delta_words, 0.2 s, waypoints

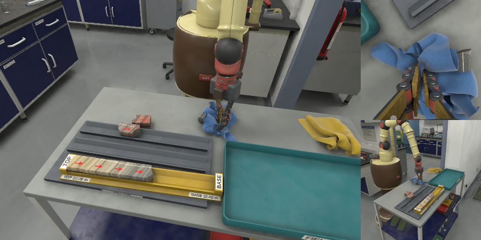R 170 557 612, 7 100 -5, -77 9 64, 5. Base. Camera 583, 2 67 74, 100 -3 0

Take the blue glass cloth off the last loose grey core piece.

R right 4 up 3 near 4 tipnear 10 tipright 13 close 5 B500500500
